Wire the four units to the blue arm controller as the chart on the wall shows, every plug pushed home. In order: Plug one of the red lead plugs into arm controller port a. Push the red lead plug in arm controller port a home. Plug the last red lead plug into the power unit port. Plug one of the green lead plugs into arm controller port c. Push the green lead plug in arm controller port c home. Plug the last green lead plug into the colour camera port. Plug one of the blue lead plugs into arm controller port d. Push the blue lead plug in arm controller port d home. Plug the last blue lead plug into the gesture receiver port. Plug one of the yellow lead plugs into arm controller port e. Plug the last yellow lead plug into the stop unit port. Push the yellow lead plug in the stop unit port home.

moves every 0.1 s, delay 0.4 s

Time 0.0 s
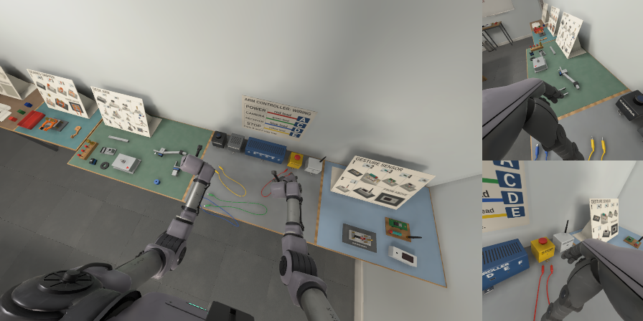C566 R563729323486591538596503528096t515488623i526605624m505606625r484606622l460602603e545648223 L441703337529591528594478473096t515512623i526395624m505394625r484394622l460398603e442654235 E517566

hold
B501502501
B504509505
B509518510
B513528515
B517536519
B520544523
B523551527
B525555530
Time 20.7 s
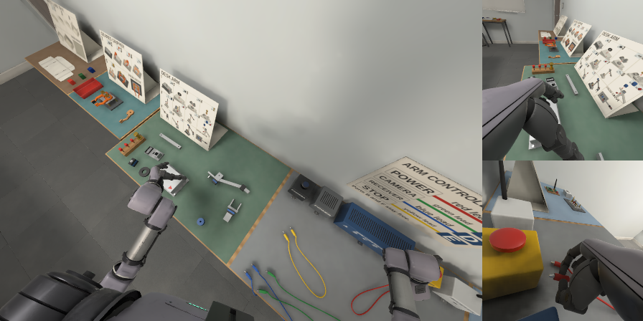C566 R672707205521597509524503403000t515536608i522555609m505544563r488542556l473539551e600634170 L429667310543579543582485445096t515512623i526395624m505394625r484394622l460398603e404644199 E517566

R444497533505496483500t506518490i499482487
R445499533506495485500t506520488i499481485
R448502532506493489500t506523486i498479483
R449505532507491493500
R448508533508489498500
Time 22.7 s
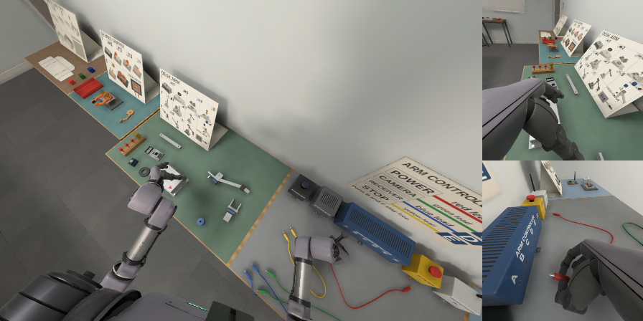C566 R609704240536581547556522420000t515536607i522554609m505545562r488543555l472541550e540652167 L429667310543579543582485445096t515512623i526395624m505394625r484394622l460398603e404644199 E517566

R513505515482492509500t504512495i499489493r500500501
R514505516484493508500t504514493i499487491m500500501
R512503515490496505500
R508501511t504511495i499489493
R504500506t504510495i499490493
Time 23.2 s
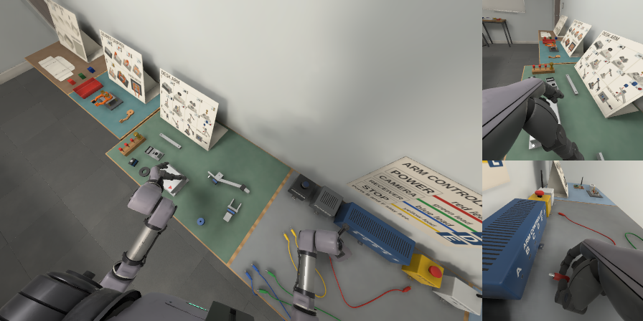C566 R611706242525590536561514422000t516535607i522555609m505545562r488543555l472541550e546654173 L429667310543579543582485445096t515512623i526395624m505394625r484394622l460398603e404644199 E517566

R502500502500500500500
hold
hold
R502500502500498499500
R503500503500497498500
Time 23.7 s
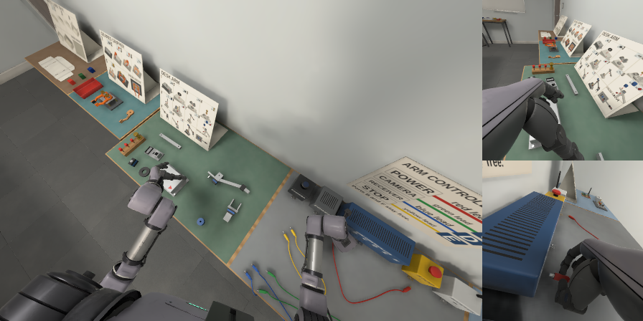C566 R616708248516596523565507424000t515535607i522555609m505545563r488543556l472541550e553655185 L429667310543579543582485445096t515512623i526395624m505394625r484394622l460398603e404644199 E517566

R503500503
hold
hold
hold
R501500501499499500500
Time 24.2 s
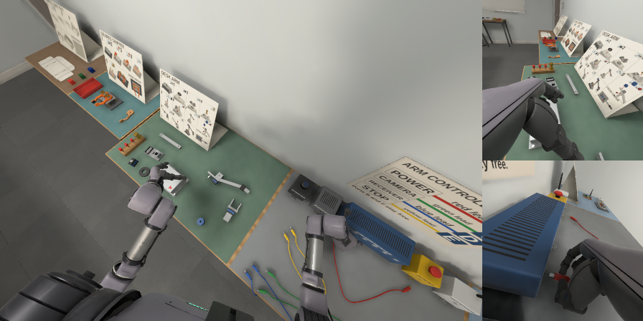C566 R616708249517596523567506426000t516535607i522555609m505545563r488543556l472541550e553655185 L429667310543579543582485445096t515512623i526395624m505394625r484394622l460398603e404644199 E517566

R502500503
R503500505
R503500505
R503499505
R502498505
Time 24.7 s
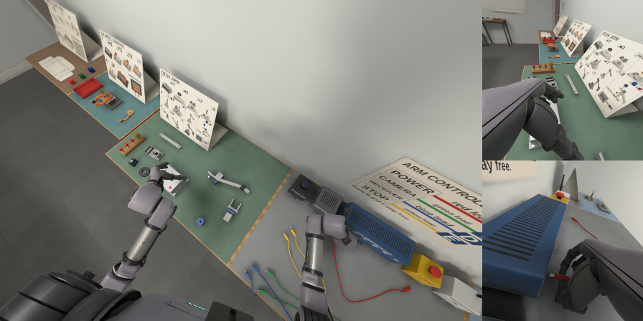C566 R617708250517596522568505427000t516535607i522555609m505545563r488543556l472541550e553655186 L429667310543579543582485445096t515512623i526395624m505394625r484394622l460398603e404644199 E517566

R502498505t504513494i499487492
Rt505515492i499485489
Rt505518491i499483488
Rt506520489i499481486
Rt506523486i498478482
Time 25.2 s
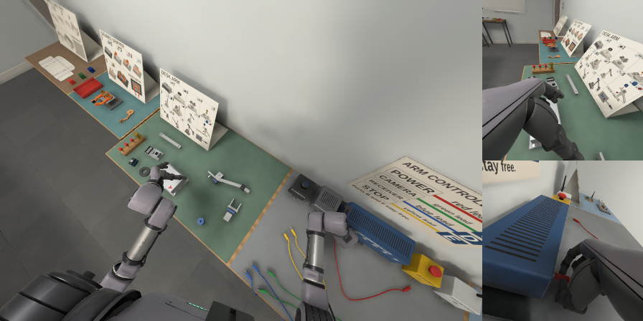C566 R618708252517596522568505426000t515536607i522555609m505545563r488543556l472541550e555655188 L429667310543579543582485445096t515512623i526395624m505394625r484394622l460398603e404644199 E517566

R502498505
R503497506
R503497508
R504497510
R504496511
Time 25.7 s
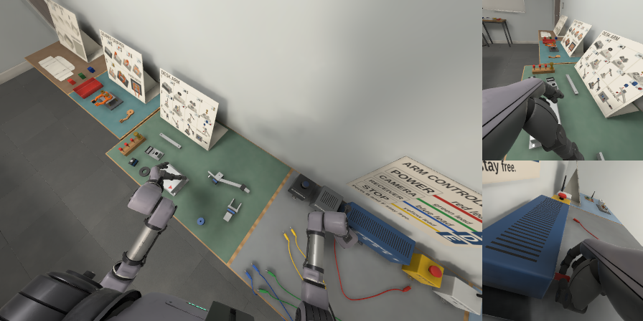C566 R618708252517596522568505426000t515537607i522555609m505545563r488543556l472541550e555655188 L429667310543579543582485445096t515512623i526395624m505394625r484394622l460398603e404644199 E517566

R505496512
R505496513
R505495514t506521487i498478483
R505495514
R505496513
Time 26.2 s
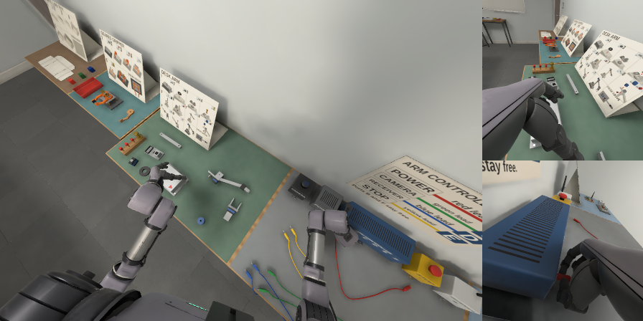C566 R619708253517596521567505426000t513538607i522555609m505545563r488543556l472541550e555655190 L428667310543579543582485445096t515512623i526395624m505394625r484394622l460398603e404644199 E517566

R505497512
R505498511
hold
hold
R502498506t507515492i498483488
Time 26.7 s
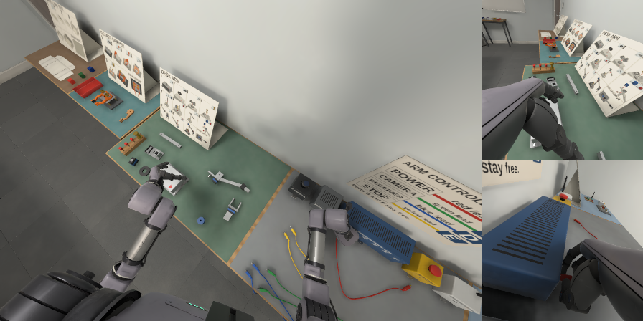C566 R620707253517596521567504426000t510539606i522555609m505545563r488543556l472541550e556655191 L428668309543579543582485445096t515512623i526395624m505394625r484394622l460398603e404644199 E517566

R501499502500500500500t503505498i500493497
Rt500499500i500499500
R500499502i500501500
R499495501t500499500
R497490498i500501500
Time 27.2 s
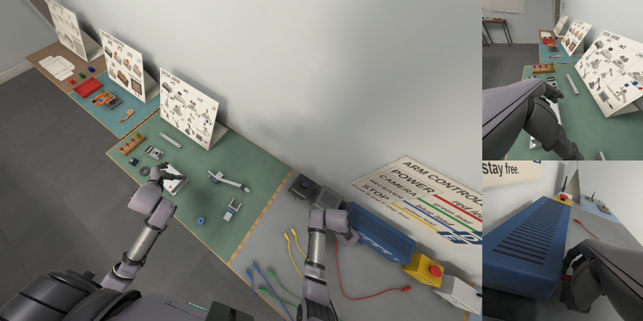C566 R620707253517596522567505426000t510539606i522555609m505545563r488543556l472541550e556655190 L429668310543579543582485445096t515512623i526395624m505394625r484394622l460398603e404644199 E517566

R493484491505502498500t500497499i500503499
R488481483512506495500t502493501i501507500m500499503r500499503l500499502
R484482477518509492500t504492501i501508500m500500506r500498506l500499504
R483485476520510491500t505494502m500500506r500497507l500499504
R487489482516509493500m500500506r500498506l500499504
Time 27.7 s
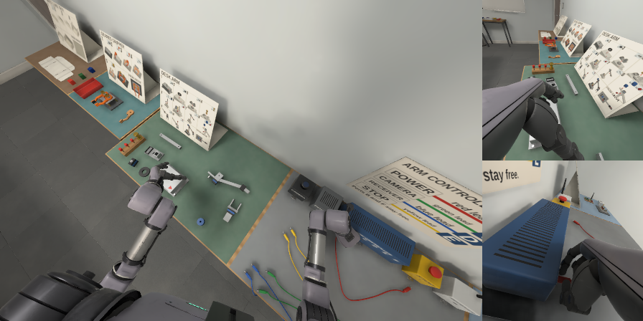C566 R619704252517596522567505426000t509537606i522557610m505545563r488543556l472541550e555655189 L429667310543579543582485445096t515512623i526395624m505394625r484394622l460398603e404644199 E517566

R491493488511506496500t502498501m500499505r500499504l500499504
R497496495506503498500t501499501m500499504r500500503l500499504
Rt501499500m500499503l500499503
Rt501500500l500499502
hold
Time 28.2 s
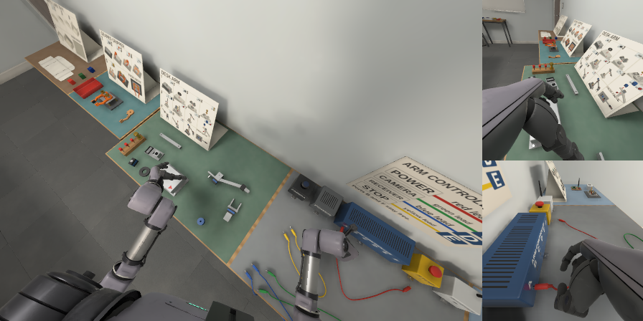C566 R612696243534583544557520420011t514529608i523565610m505545570r489540564l473539555e545654171 L429667310543579543582485445096t515512623i526395624m505394625r484394622l460398603e404644199 E517566

R500501501499500500500
R503503505496499503500
R506506510491498506500
R512511518484497510500
R514515522480497513500
R512516520485498510500
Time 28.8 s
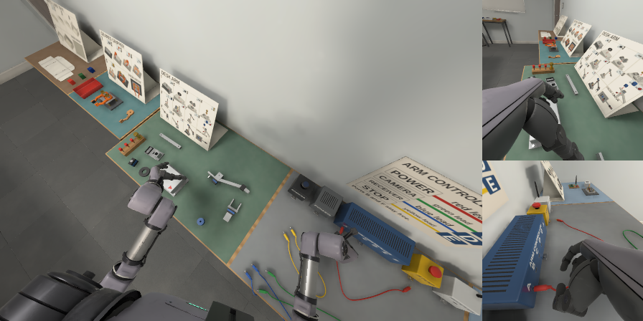C566 R612696242535582546556521420012t515528608i523565610m505543574r489540566l473538559e544653169 L429667310543579543582485445096t515512623i526395624m505394625r484394622l460398603e404644199 E517566

R508517513491499506500
R504518506496499503500
R502514504
R501507502500500500500
hold
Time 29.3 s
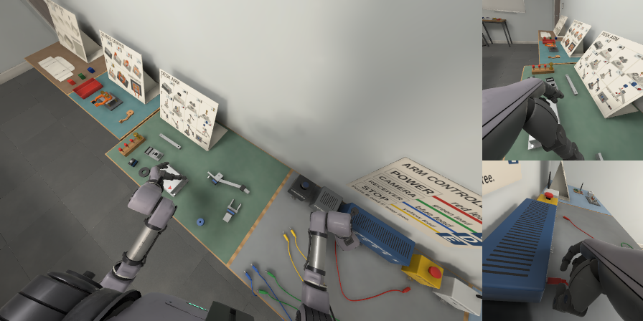C566 R617703250519595524557510418011t515528608i523565610m505543574r489540566l473538559e554655186 L429667310543579543582485445096t515512623i526395624m505394625r484394622l460398603e404644199 E517566

hold
Rt500501500i500498500
Rt500505500i499495500
hold
Ri499495500
Rt500502500i499495500
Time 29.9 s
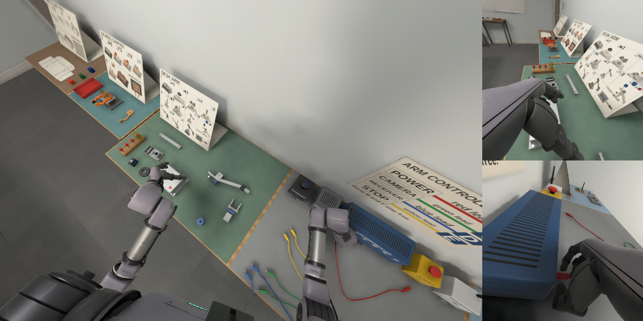C566 R618708252517596522557509418011t515528608i523565610m505543574r489540566l473538559e556655191 L429667310543579543582485445096t515512623i526395624m505394625r484394622l460398603e404644199 E517566

Ri499495500
Rt500502500i499495500
Rt500503500i500500499
Rt500504500i500501499
Rt501508496i499491494m500500499r500500499l500500499
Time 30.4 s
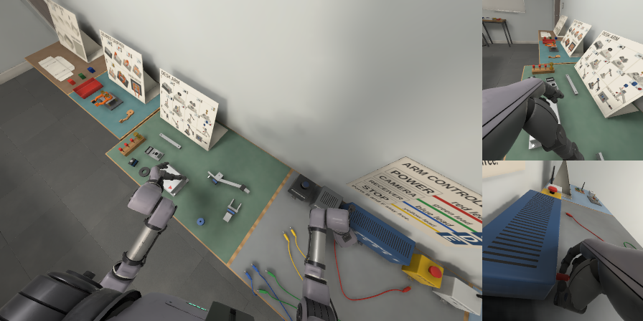C566 R618708252517596522557509418003t515533608i522558610m505543574r489540566l473538559e556655191 L429667310543579543582485445096t515512623i526395624m505394625r484394622l460398603e404644199 E517566

Rt503516491i499482489m500500497r500500497l500500497
Rt503514492i499483490
Rt502509495i499488494m500500497r500500497
R500500500m500500497r500500497l500500498
Rt502510495m500500497l500500498
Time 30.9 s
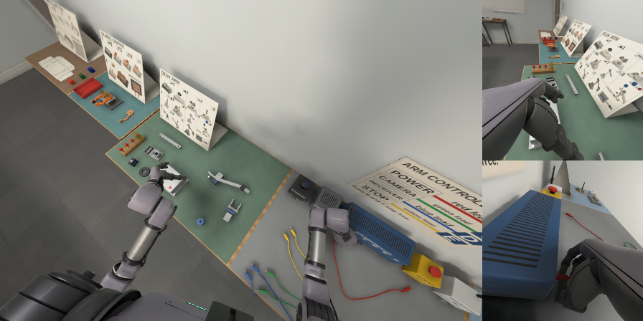C566 R618708252517596522557509418000t515536608i522556609m505543574r489540566l473538559e556655191 L429667310543579543582485445096t515512623i526395624m505394625r484394622l460398603e404644199 E517566

Rm500500497r500500497l500500498
Rm500500497r500501497l500501498
hold
Rm500500497r500501497l500501498
R500500501
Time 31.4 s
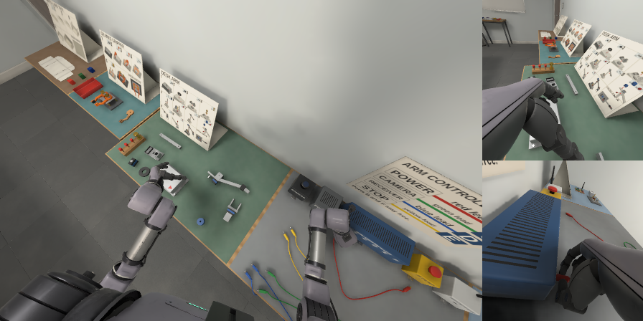C566 R618708252517596522557509418000t515535608i522555609m505543569r489540561l473538555e556655191 L429667310543579543582485445096t515512623i526395624m505394625r484394622l460398603e404644199 E517566

R501500503
R501499504m500501498r500501499l500501498
R502498506t503512494i499488493
R503498509t504514492i499485490
R504497510t504516491i499483489m500501499
R505496512t505518489i499481486
